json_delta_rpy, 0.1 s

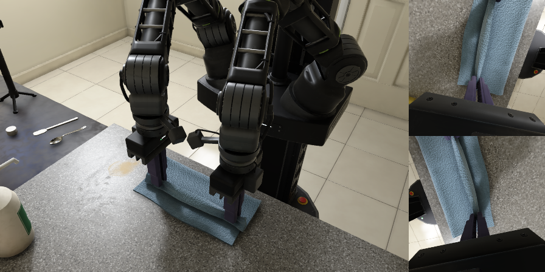R 580 -20 944, -2 0 -100, 100 0 -2, 6. L 573 166 944, -1 0 -100, -100 0 1, 7. Camera 976 359 1496, -65 -43 -62, -55 83 1

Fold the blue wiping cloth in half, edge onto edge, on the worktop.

{"right": {"position": {"x": 0.1, "y": 0.0, "z": 0.0}, "grip": 0.07}, "left": {"position": {"x": 0.3, "y": 0.5, "z": -1.2}, "rotation": {"roll": 0.0, "pitch": 0.3, "yaw": 0.0}}}
